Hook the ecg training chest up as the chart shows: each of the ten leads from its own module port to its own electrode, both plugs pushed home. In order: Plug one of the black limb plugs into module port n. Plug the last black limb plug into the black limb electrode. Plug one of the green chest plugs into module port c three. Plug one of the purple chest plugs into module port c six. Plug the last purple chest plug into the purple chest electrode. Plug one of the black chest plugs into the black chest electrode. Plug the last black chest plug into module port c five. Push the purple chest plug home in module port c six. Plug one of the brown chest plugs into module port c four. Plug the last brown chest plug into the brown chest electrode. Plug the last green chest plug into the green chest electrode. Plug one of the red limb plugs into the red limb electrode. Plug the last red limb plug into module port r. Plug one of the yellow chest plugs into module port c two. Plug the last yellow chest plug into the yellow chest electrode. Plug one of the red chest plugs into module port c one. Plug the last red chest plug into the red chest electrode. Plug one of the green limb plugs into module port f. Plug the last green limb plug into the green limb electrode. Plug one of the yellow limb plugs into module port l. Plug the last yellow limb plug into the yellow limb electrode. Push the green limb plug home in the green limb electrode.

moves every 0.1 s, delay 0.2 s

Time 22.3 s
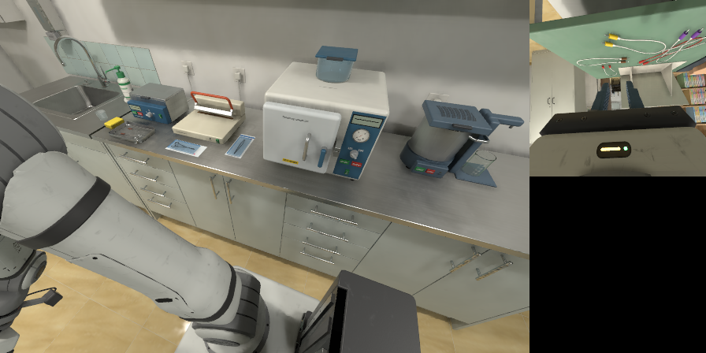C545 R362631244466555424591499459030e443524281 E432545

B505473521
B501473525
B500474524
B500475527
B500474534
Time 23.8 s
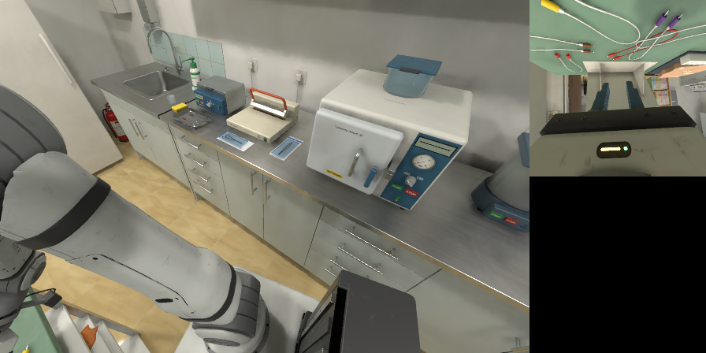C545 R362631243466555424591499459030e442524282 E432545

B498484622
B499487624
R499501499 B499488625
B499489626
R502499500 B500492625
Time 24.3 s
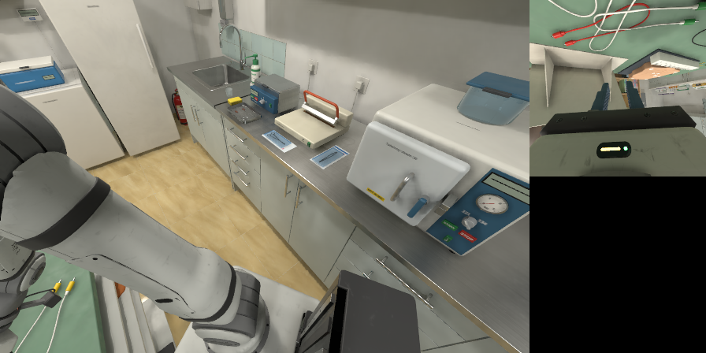C545 R363632243466555424591499459030e442524283 E432545

R499501499500499500500 B501493627
B500492629
B502495626
B505499620
B504497618
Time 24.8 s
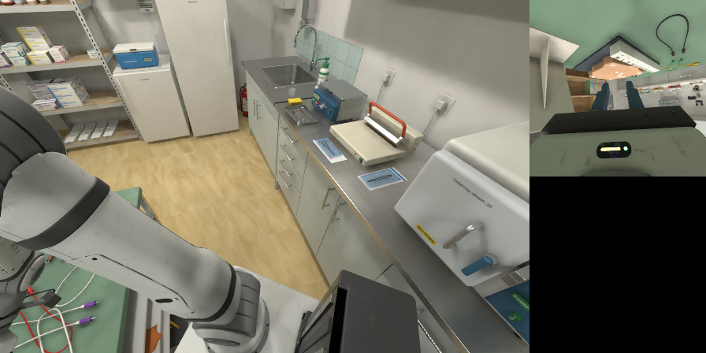C545 R362631243467555423592500460030e441524282 E432545

B500495612
R506495503 B503501598
B503503593
B501499589
B503502586
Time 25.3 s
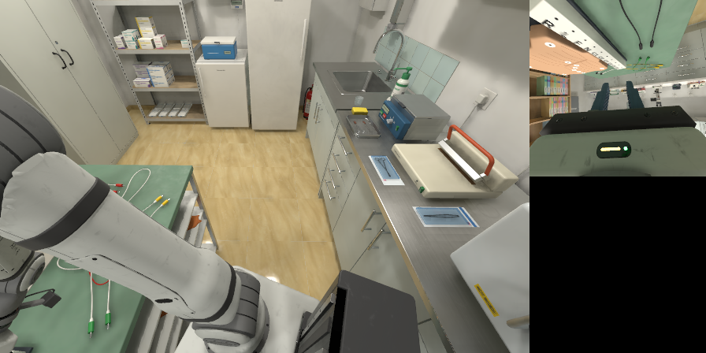C545 R363632243467555424592499460030e443524283 E432545

R500500501500501500500 B504505578
B501502573
B499501567
R504496502 B500506554
B500506550
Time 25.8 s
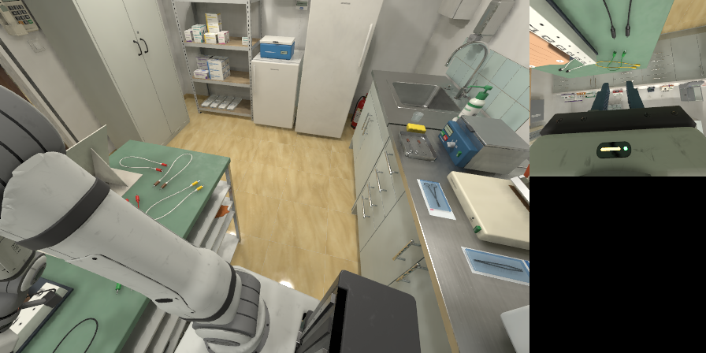C545 R362631243466555424591499459030e441524281 E432545

B499505544
R504497503 B501506537
B501507528
B500507519
B503507512
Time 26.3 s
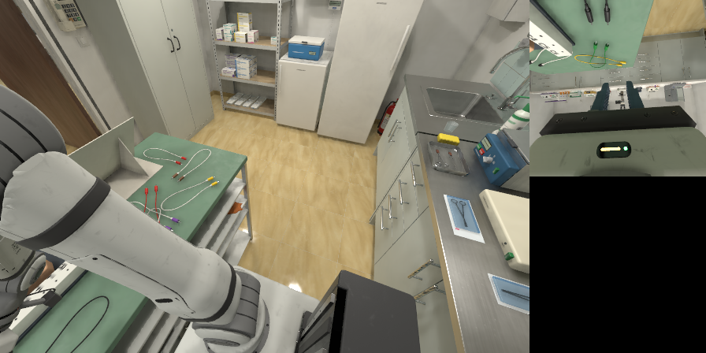C545 R362631243466555424591500459030e442524282 E432545

R501499501 B512508506
B523507501
B530506491
B529505487
B522505485
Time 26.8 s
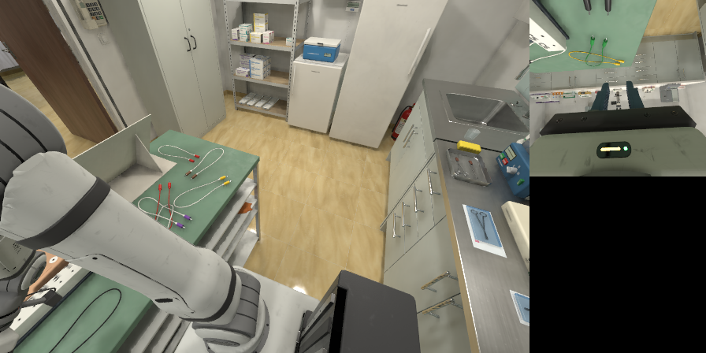C545 R362631244466555424591499459030e443524281 E432545

hold
hold
hold
hold
hold
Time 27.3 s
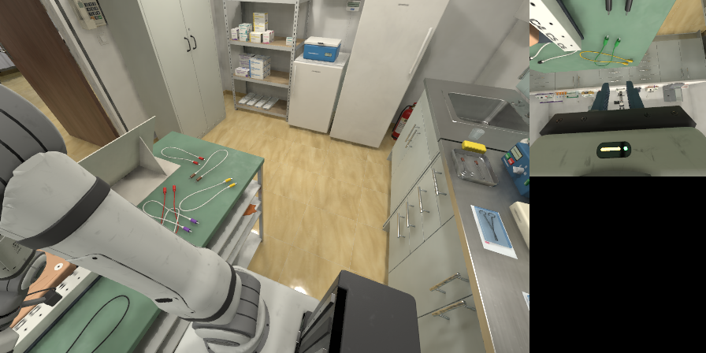C545 R362631244466555424591499459030e441524281 E432545

hold
hold
hold
hold
B500500500 E507500
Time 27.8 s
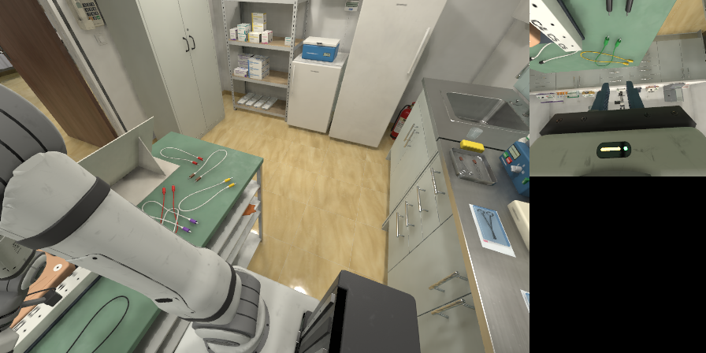C545 R362631244466555424591499459030e441524281 E432545

E527501
E558503
E592504
E621506
E640506
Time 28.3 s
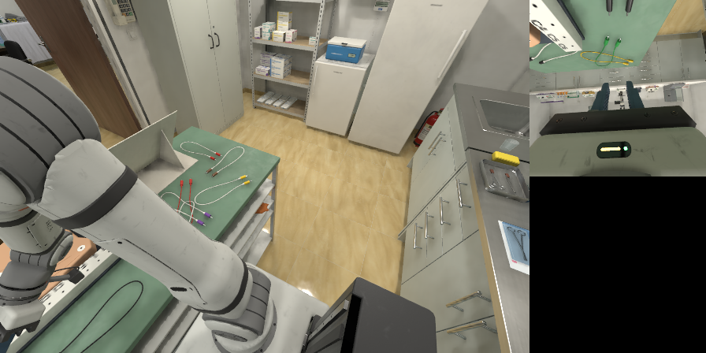C545 R366631263456555429585499447030e450524289 E440545

E648507
E644506
E628506
E602504
E567503
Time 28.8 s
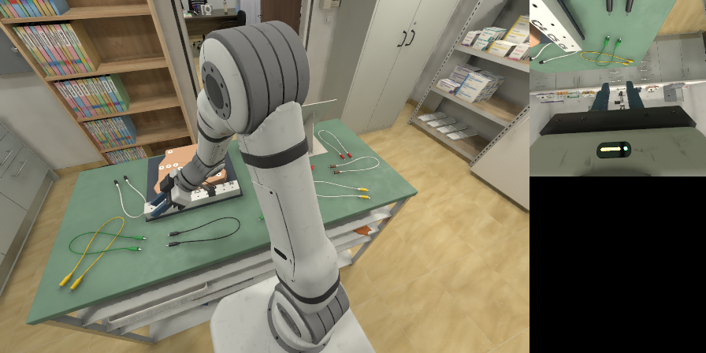C547 R424630345420555478526499404030e503523308 E483547

hold
hold
hold
hold
hold
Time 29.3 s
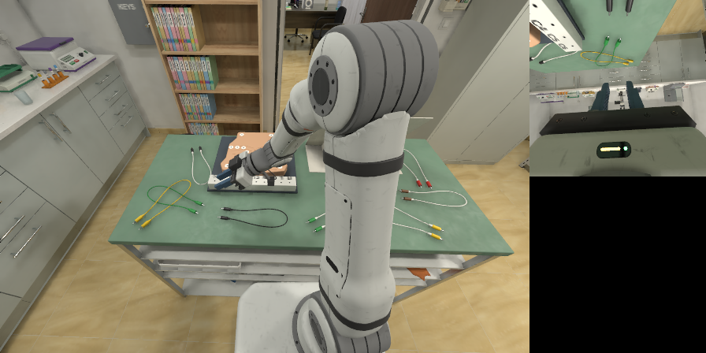C548 R461630363417555502497499400030e526523304 E500548

hold
R500501500
R500509500500501500500
R500520501500502500500
R500532501500504500500
R501541501500505500500
R503546501500505500500
R505545502500505500500
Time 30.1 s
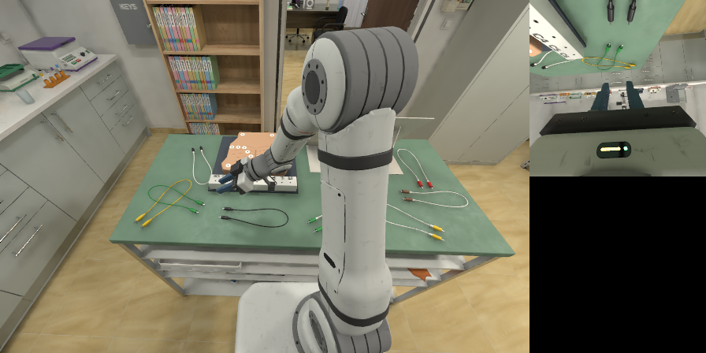C548 R462638363417555505493499400030e524526309 E500548

R506541501500505500500
R505535501500505499500
R502526501500504499500
R500518500
R500509500500501500500
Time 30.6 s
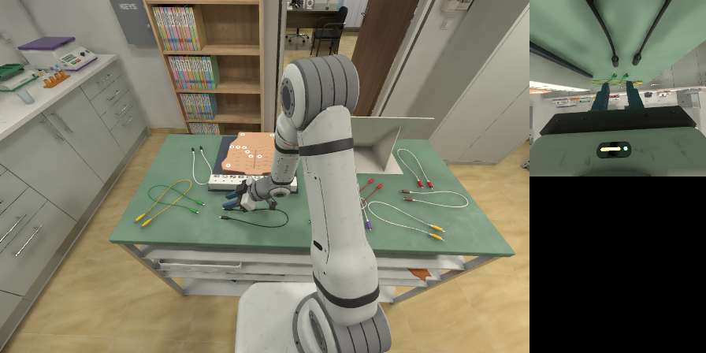C548 R464659364417555512485499401030e520538327 E500548

R500503500
hold
hold
R500503500
R500508500
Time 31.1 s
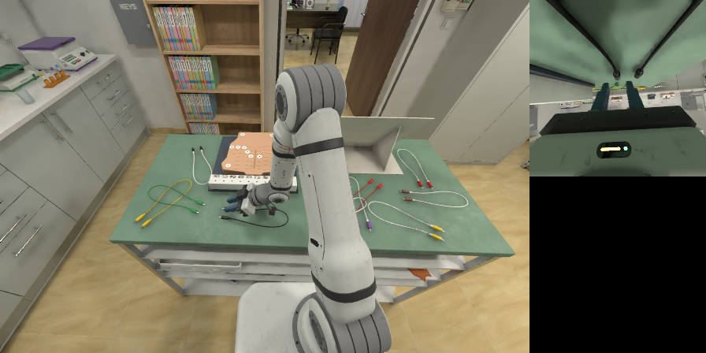C548 R464666364418555514482499402030e518542330 E500548

R500511500
R499510500
R500506500
hold
R500500500
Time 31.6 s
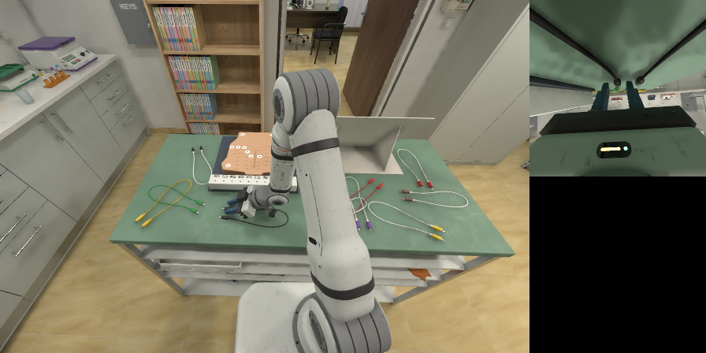C548 R464670364418555514482499402030e517545333 E500548

hold
hold
hold
R500500500500500500470
hold
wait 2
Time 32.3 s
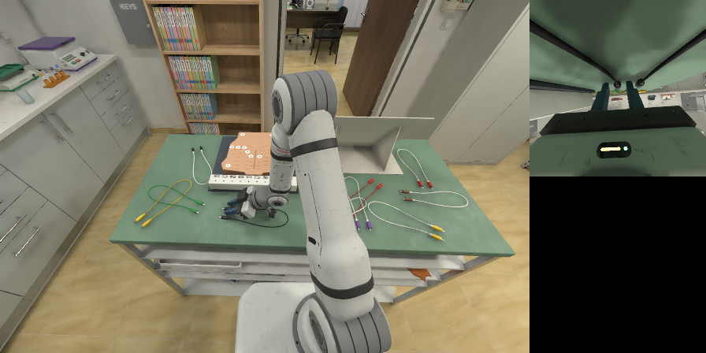C548 R464671364418555514482499402030e517545334 E500548

hold
hold
hold
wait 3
R502491500500499497500
R503482500500499493500
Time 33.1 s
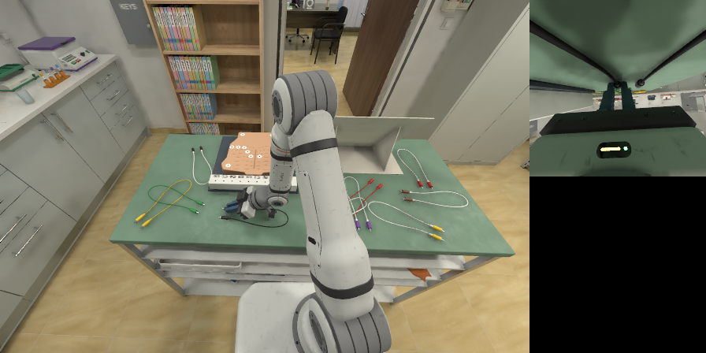C548 R464671364418555514482499402011e517545334 E500548

R505475500500498488500
R507473501500497484500
R509476504500497482500
R511481505500497482500
R513485507500498483500
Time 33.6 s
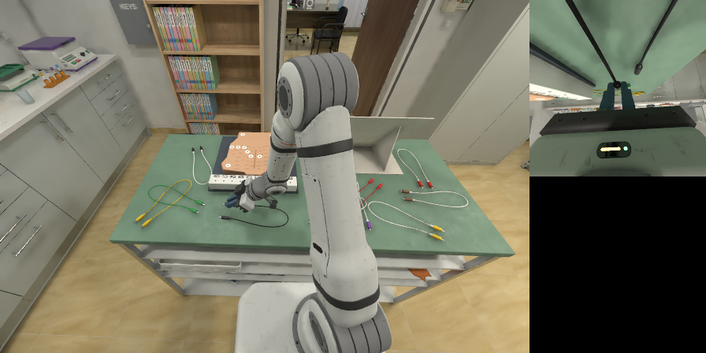C548 R466661364427568512485502401011e519534321 E500548

R514486507500498483500
R513487507500497482500
R512488507500497482500
R513488508500498482500
R514488508500498482500
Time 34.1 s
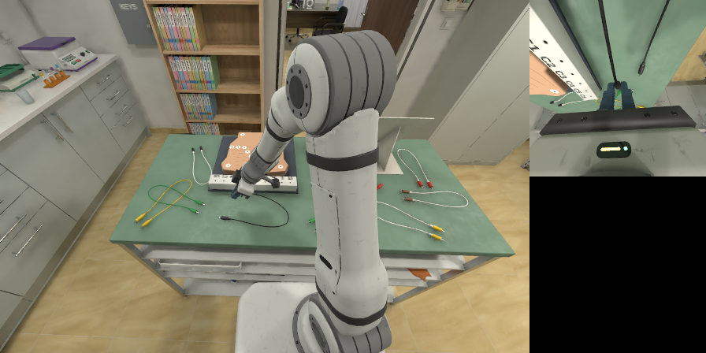C548 R473653368452587509492505401011e520526308 E500548

R514488508500497482500
R514489508500497482500
R515491509500498482500
R516492510500498482500
R516495513500498482500
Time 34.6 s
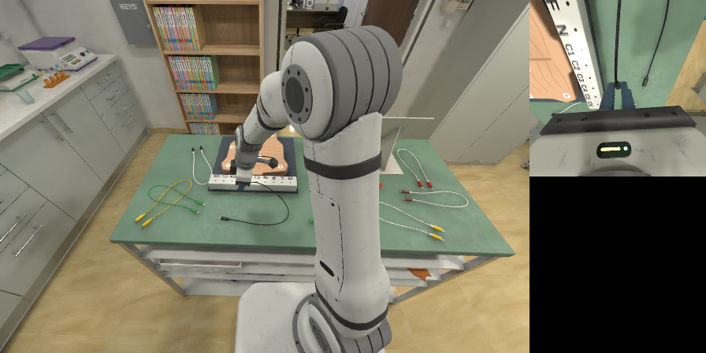C548 R480646372482598507499507400011e518524304 E500548

R516498515500497482500
R516500515500497483500
R517501514500497483500
R517502513500498482500
R517502514500498482500
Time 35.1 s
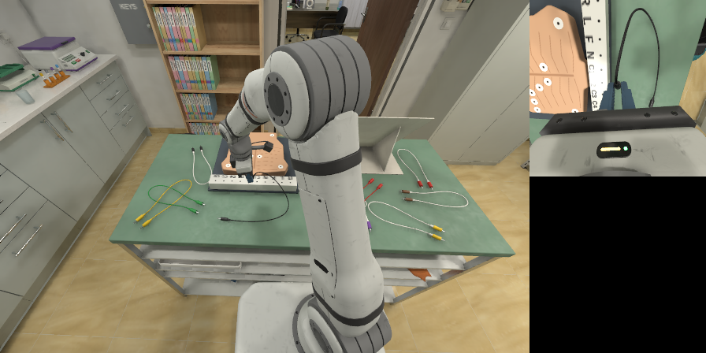C548 R489644379514599507505506400011e514528308 E500548

R516501515501497482500
R516502514501497483500
R514510512500498485500
R511517510500498488500
R506519507
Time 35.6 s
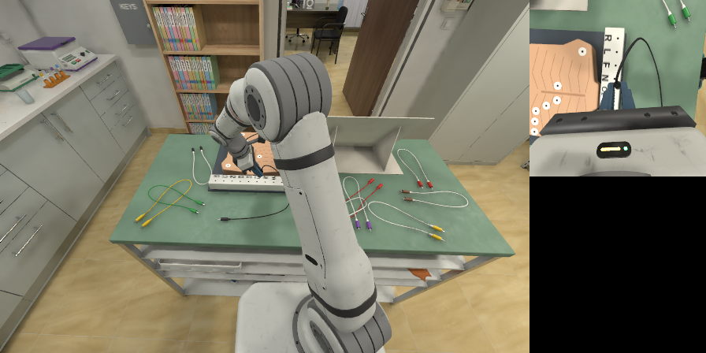C548 R498645387545589509512504401011e507534316 E500548

R502516502
R501509500500500500500
R500504500
hold
hold
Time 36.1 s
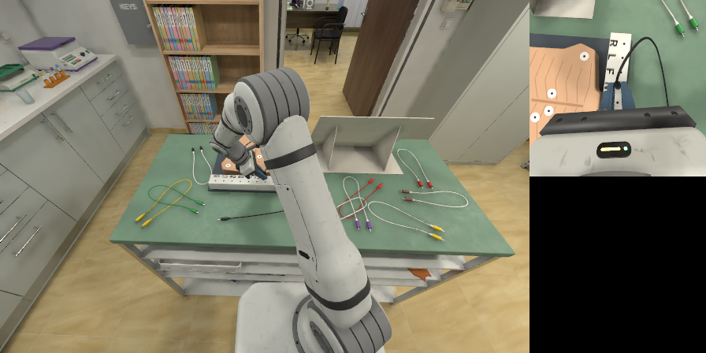C548 R501652390554584509514502401011e503541323 E500548

hold
R500500498
R501501497
R501502498
R501502500
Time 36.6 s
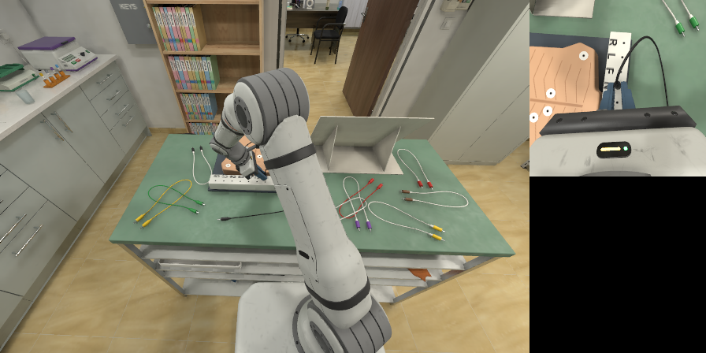C548 R501653389554584509514502401011e503541323 E500548

R501501500
hold
hold
R500500500
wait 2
R500501499
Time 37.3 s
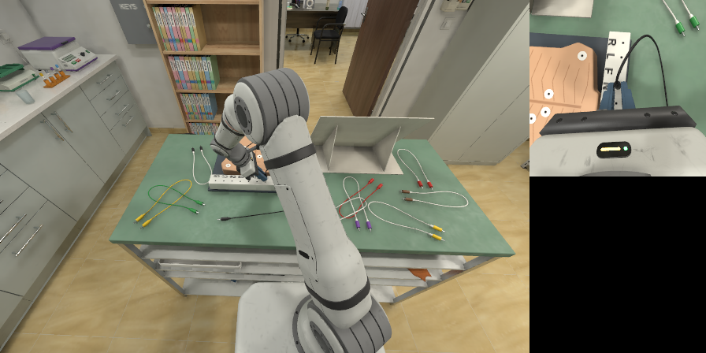C548 R501654389554584509514502401011e503541323 E500548

R500503499
R500504499
R501504499
R501505499
R501506499
R501506499
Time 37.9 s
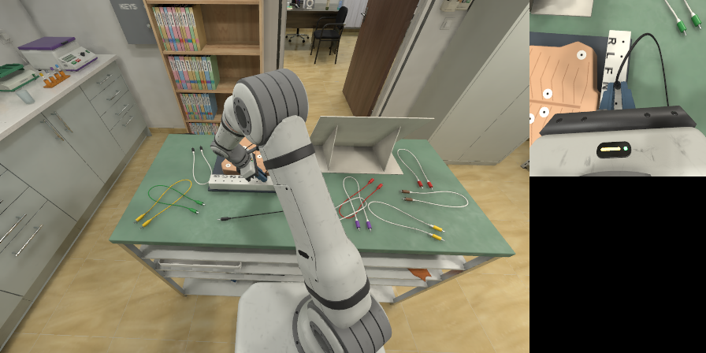C548 R501655389554584510514503401011e502541323 E500548

R501506499
R501506499
R501506499
R501506499
hold
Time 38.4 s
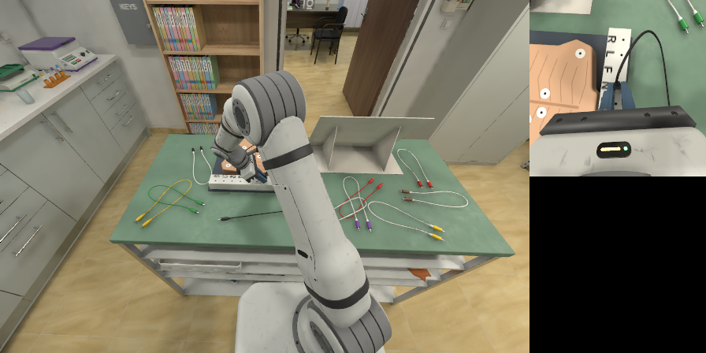C548 R501657389554583510514503401011e502542324 E500548

hold
hold
R502505499
hold
R502506499
hold
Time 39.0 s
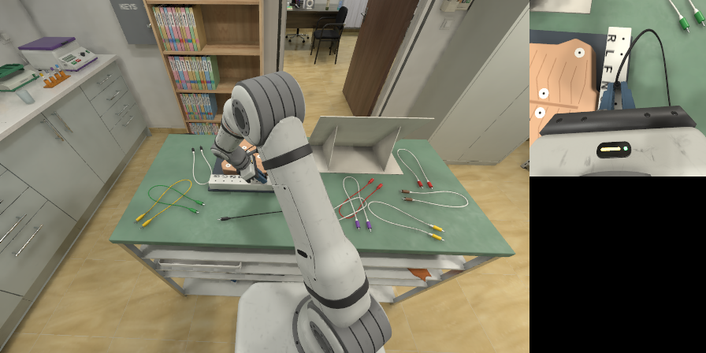C548 R501657389554583510514503401011e501543325 E500548

hold
R502506498
R502507498
hold
hold
R502505498
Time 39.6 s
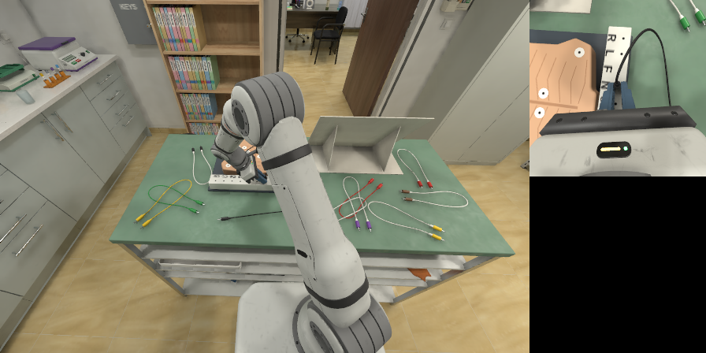C548 R501658389554583511514503401011e501543325 E500548

R502502499
R503501498
R502499498
hold
hold
R502499498499500499515
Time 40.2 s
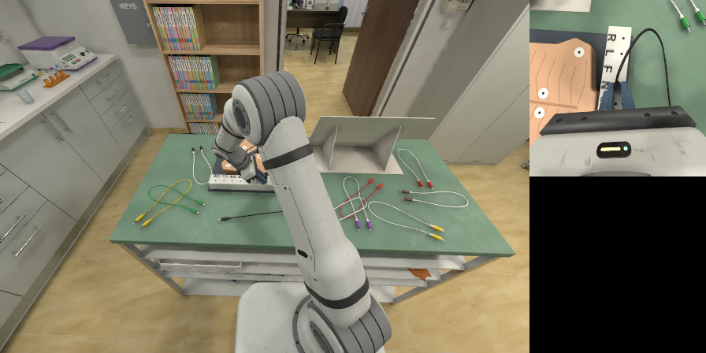C548 R501657389554584510514503401011e502542324 E500548

hold
hold
hold
R500500500500501500500
hold
R498496499
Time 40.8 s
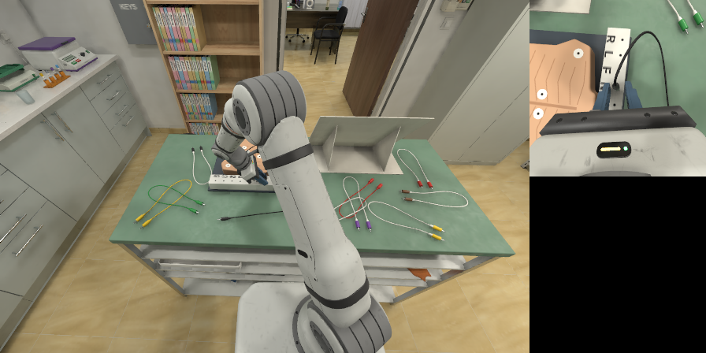C548 R502657389554584510514502401026e502542324 E500548

R493490499
R489485498
R488483498
R490484499
R492487499
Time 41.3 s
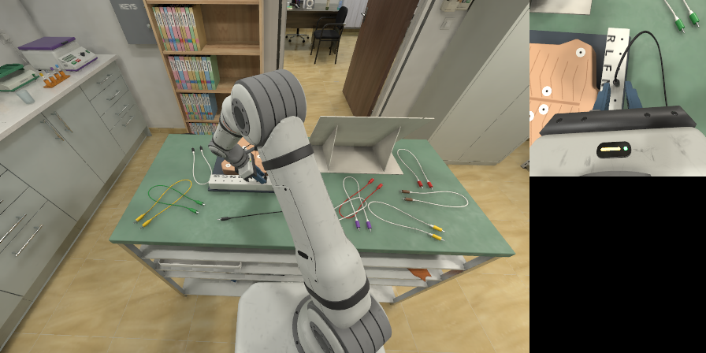C548 R499654388554584509513502401026e501541322 E500548

R495492499
hold
hold
R500500500
hold
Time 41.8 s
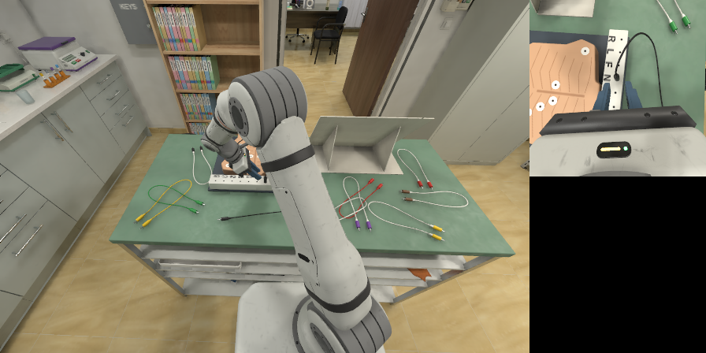C548 R496648388554584509514502401026e501539320 E500548

R498499498500500502504
R494499494499500505500
R491498489499500510500
R487497486498500514500
R486495484498500516500
R485495484497500517500
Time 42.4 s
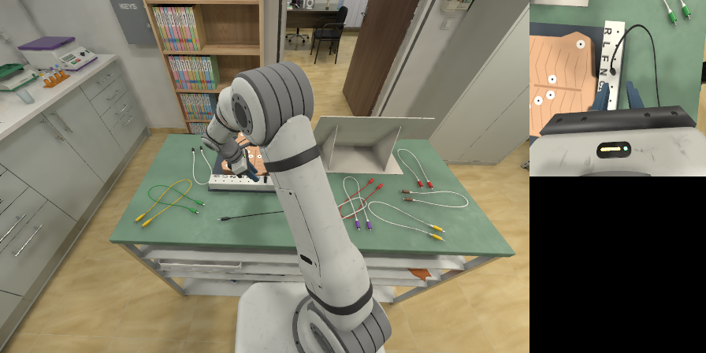C548 R493648385547588508514502401030e503537318 E500548

R485495482497500518500
R485495482497500518500
R485496481497500518500
R485497482497501517500
R485496482498501517500
